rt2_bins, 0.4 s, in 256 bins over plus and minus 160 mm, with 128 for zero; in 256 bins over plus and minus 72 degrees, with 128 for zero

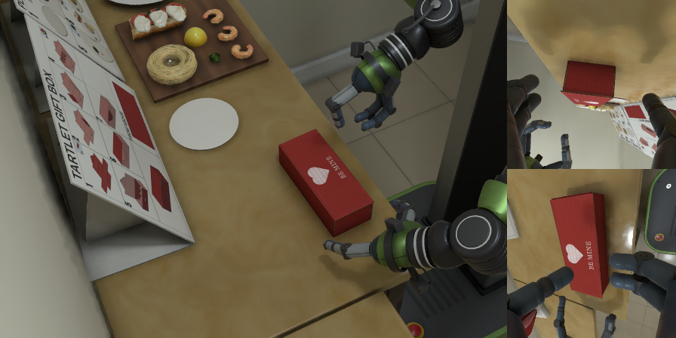R 275 -26 121, 44 1 -90, -90 -1 -44, 36, tips 0 -27 130, 12 26 130, -12 26 131. L 339 142 66, -1 -77 -64, 100 1 -4, 118, tips 0 69 146, 12 -66 146, -12 -66 146. Base. Camera 723 640 1014, -23 -58 -78, -90 44 -7

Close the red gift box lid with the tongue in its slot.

0 128 124 136 128 131 128 183 128 128 128 128 128 128 128 128 128 128 133 139 128 128 128 19 128 128 128 128 128 128 128 128 128 128 128 128
